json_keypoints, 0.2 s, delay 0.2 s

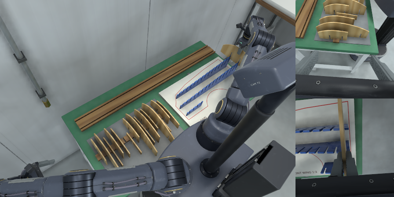R 292 -727 189, 0 0 -100, -11 -99 0, 6. L 395 509 211, -9 -76 -64, -99 11 0, 110. Base. Camera -22 465 1191, 37 -42 -83, -69 -72 5
{"right": {"points": [292.5, -727.9, 308.9, 293.8, -714.7, 189.0, 291.0, -740.1, 188.9]}, "left": {"points": [405.5, 600.5, 288.4, 330.4, 516.5, 211.4, 459.6, 502.1, 210.8]}, "base": [0.0, 0.0, 0.000]}

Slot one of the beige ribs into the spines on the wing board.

{"right": {"points": [292.5, -728.1, 298.6, 293.4, -717.8, 178.6, 291.2, -737.8, 178.5]}, "left": {"points": [405.5, 600.8, 288.2, 330.4, 516.7, 211.3, 459.6, 502.4, 210.7]}, "base": [-0.1, 0.0, 0.000]}
